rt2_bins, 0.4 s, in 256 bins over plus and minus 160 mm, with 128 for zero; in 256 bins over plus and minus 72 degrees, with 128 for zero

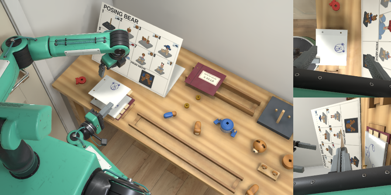R 529 50 98, 96 -27 -3, -5 -6 -100, 1. L 641 76 230, 6 29 -95, 92 -39 -6, 110. Base. Camera -145 -461 1522, 46 23 -86, 38 -92 -4

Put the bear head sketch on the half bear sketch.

0 129 130 95 128 127 128 255 128 128 128 128 128 128 0 128 128 128
